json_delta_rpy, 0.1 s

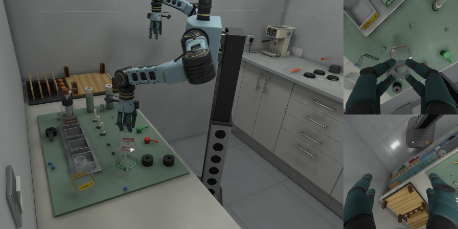R 339 -331 380, 0 0 -100, 0 100 0, 112, tips 19 -66 131, 19 66 131, -19 66 131, -19 -66 131. L 306 405 156, 0 0 -100, -3 -100 0, 18, tips 19 17 131, 19 -17 132, -19 -17 132, -19 17 132. Base. Camera 28 1307 736, 9 -87 -48, -99 -14 6

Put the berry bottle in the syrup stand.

{"left": {"position": {"x": -0.1, "y": 0.2, "z": 0.9}, "grip": 0.02, "thumb": {"thumb_x": 0.1, "thumb_y": -2.4, "thumb_z": -0.7}, "index": {"index_x": 0.0, "index_y": 4.0, "index_z": -1.1}, "middle": {"middle_x": 0.0, "middle_y": 4.1, "middle_z": -1.1}, "ring": {"ring_x": 0.0, "ring_y": -3.9, "ring_z": -1.2}}}
